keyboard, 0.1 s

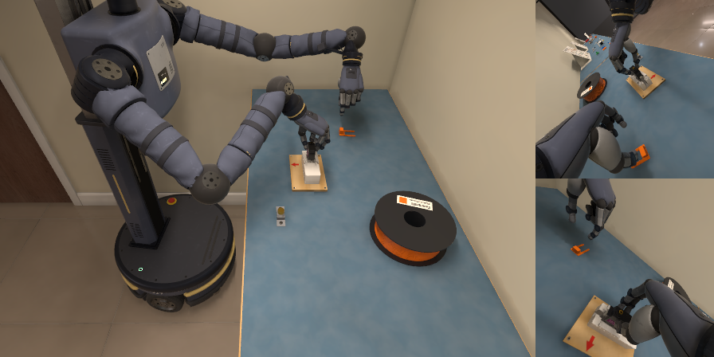R 140 634 805, 0 100 0, 100 0 1, 14, tips 15 32 124, 23 61 126, 7 61 125, -10 42 56, -22 41 51. L 258 617 994, 0 100 0, 10 0 100, 28, tips 15 -17 124, 15 -76 125, 6 -43 74, -10 -40 66, -22 -39 59. Base. Camera 729, 1 69 72, 100 -1 0

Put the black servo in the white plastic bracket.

R> f1 w1 x14 L> x1
